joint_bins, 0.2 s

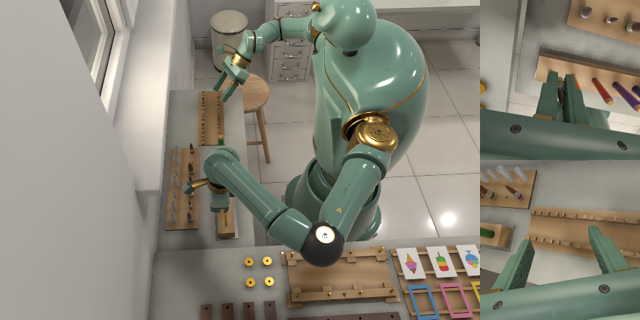R joints 43 54 -32 141 77 -95 -106, 480 -183 876, 57 35 -75, 34 -92 -17, 66. L joints 109 60 -92 113 -125 104 22, 510 280 884, 11 -1 -99, 1 -100 1, 8. Torso joints 202. Base. Camera 483 788 1809, -4 -58 -81, -100 7 0

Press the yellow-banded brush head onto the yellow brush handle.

128 128 128 128 128 128 128 154 127 139 128 142 127 128 131 0 128 128 128 128
